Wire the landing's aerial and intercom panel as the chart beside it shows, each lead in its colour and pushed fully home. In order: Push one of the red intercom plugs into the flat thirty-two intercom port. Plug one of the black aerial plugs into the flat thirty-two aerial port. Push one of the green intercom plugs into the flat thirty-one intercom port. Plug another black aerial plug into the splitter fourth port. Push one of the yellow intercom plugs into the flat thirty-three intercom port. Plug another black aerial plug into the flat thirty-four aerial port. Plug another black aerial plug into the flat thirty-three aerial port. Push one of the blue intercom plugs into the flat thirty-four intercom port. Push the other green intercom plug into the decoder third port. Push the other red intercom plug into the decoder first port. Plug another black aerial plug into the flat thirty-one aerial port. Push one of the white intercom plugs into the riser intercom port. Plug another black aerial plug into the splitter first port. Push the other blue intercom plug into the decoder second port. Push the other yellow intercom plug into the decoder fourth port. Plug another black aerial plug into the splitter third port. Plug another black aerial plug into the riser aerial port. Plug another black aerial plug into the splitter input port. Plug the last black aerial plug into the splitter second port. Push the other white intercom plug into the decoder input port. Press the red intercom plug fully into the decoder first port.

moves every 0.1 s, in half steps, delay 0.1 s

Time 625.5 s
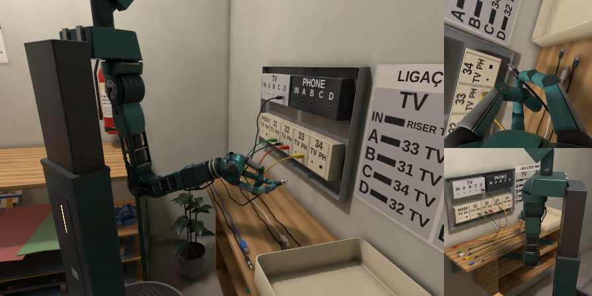C517 R539577423595528484474596509017t500529605i509505651m492505650e431603468

R534468539493460520500
R536470535492462526500
R540472533493466530500
R543478530494472535500
R545482526494480539500
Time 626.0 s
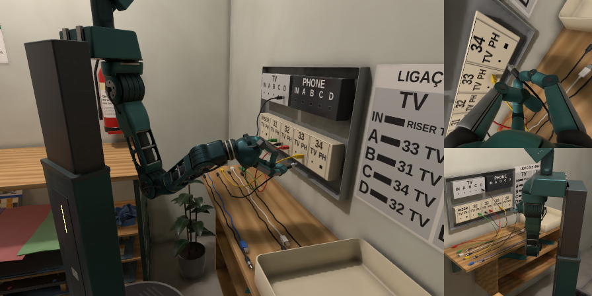C517 R548570433587548512453588490017t500529605i509505651m492505650e449595455

R543486520494486539500
R535490516495492534500
R526492511496496525500
R515496506
hold
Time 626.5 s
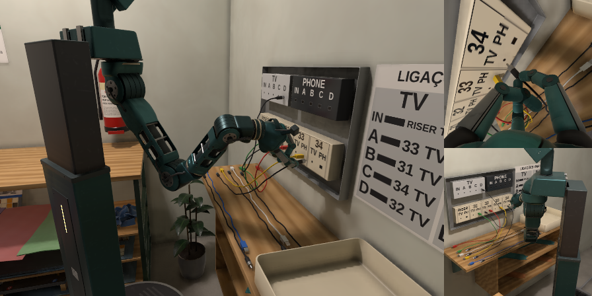C517 R557568437568571518431570482016t500529605i509505651m492505650e465585449

R498500501500500500500
hold
hold
hold
R504500499499496508500
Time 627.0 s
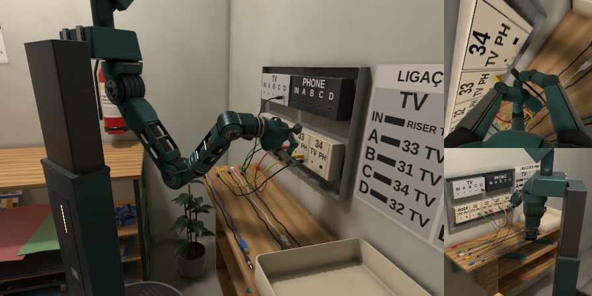C517 R557568438568571518431570482016t500529605i509505651m492505650e465585449

R508500501495492516500
R510498503494490519500
R510500503493490518500
R504500502496494511500
hold
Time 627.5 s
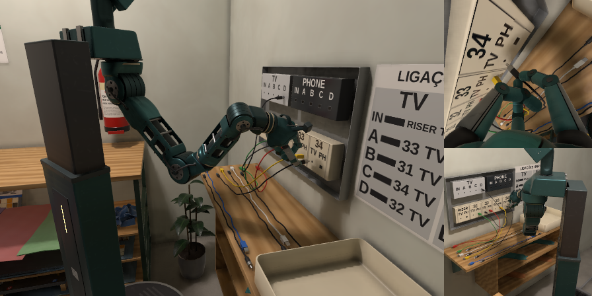C517 R559568438556581519423559474016t500529605i509505651m492505650e472578446

R498498501
R500498500500500500500
hold
R502500499500500503500
R504500502498502507500
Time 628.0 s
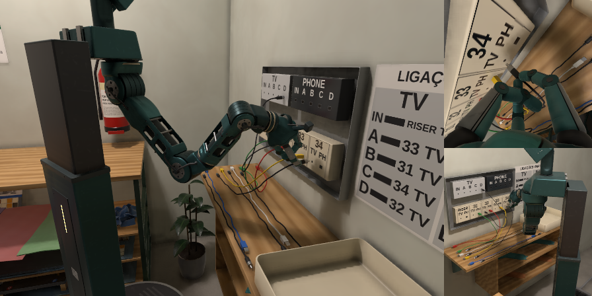C517 R559568438555581519423558474016t500529605i509505651m492505650e472577446

R507500502497504512500
R507500502497504510500
R508498501
R507500502
R508498504
